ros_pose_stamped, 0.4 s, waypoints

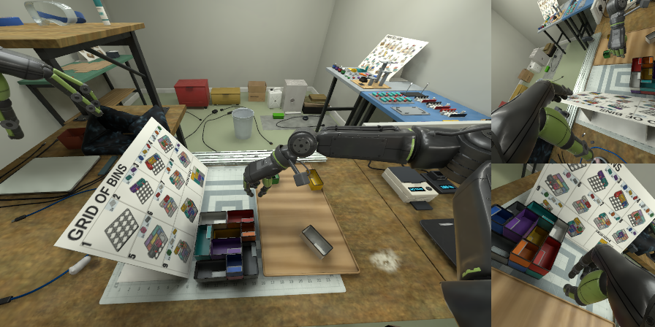R 413 -47 109, -2 2 -100, 7 100 2, 4, tips 15 33 124, 16 60 125, 6 44 74, -10 40 66, -22 39 60. L 397 337 387, 0 0 -100, -69 72 0, 96, tips 15 12 123, 21 -106 124, 4 -106 125, -13 -107 122, -28 -104 102. Base. Camera 105 -2 542, 72 -3 -69, -4 -100 0
right_pose: {position: {x: 0.4134, y: -0.0468, z: 0.1089}, orientation: {x: -0.034, y: -0.999, z: -0.008, w: 0.011}}
right_gripper: {position: 0.0036}
right_thumb: {thumb_x: 0.0148, thumb_y: 0.0331, thumb_z: 0.1243}
right_index: {index_x: 0.0156, index_y: 0.0599, index_z: 0.1254}
right_middle: {middle_x: 0.0063, middle_y: 0.0436, middle_z: 0.0744}
right_ring: {ring_x: -0.0097, ring_y: 0.0402, ring_z: 0.0662}
right_little: {little_x: -0.0215, little_y: 0.0390, little_z: 0.0596}
left_pose: {position: {x: 0.3968, y: 0.3368, z: 0.3872}, orientation: {x: 0.374, y: -0.927, z: 0.000, w: 0.001}}
left_gripper: {position: 0.0960}
left_thumb: {thumb_x: 0.0151, thumb_y: 0.0120, thumb_z: 0.1231}
left_index: {index_x: 0.0211, index_y: -0.1057, index_z: 0.1242}
left_middle: {middle_x: 0.0040, middle_y: -0.1062, middle_z: 0.1253}
left_ring: {ring_x: -0.0125, ring_y: -0.1069, ring_z: 0.1215}
left_little: {little_x: -0.0281, little_y: -0.1044, little_z: 0.1022}
base: {forward: 0.0000, left: 0.0000, turn_left: 0.000}

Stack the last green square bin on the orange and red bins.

right_pose: {position: {x: 0.5451, y: -0.1138, z: 0.0743}, orientation: {x: -0.013, y: -1.000, z: -0.001, w: 0.003}}
right_gripper: {position: 0.0033}
right_thumb: {thumb_x: 0.0147, thumb_y: 0.0332, thumb_z: 0.1243}
right_index: {index_x: 0.0149, index_y: 0.0601, index_z: 0.1255}
right_middle: {middle_x: 0.0062, middle_y: 0.0436, middle_z: 0.0745}
right_little: {little_x: -0.0213, little_y: 0.0386, little_z: 0.0593}
left_pose: {position: {x: 0.3966, y: 0.3368, z: 0.3874}, orientation: {x: 0.374, y: -0.927, z: 0.000, w: 0.002}}
